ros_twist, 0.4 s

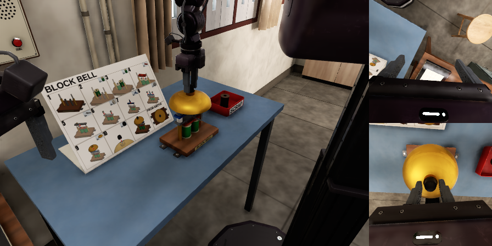R 380 -142 1038, 0 0 -100, -26 -96 0, 36. L 450 441 1158, 0 0 -100, 0 100 0, 110. Base. Camera 180 572 1382, 25 -79 -56, -96 -29 0

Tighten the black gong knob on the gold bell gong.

right_twist: {linear: {x: 0.001, y: 0.000, z: 0.001}, angular: {x: 0.02, y: 0.01, z: 2.13}}
right_gripper: {position: 0.036}
left_twist: {linear: {x: 0.000, y: 0.000, z: 0.000}, angular: {x: 0.00, y: 0.00, z: 0.00}}
left_gripper: {position: 0.110}
cmd_vel: {linear: {x: 0.000, y: 0.000}, angular: {z: 0.000}}
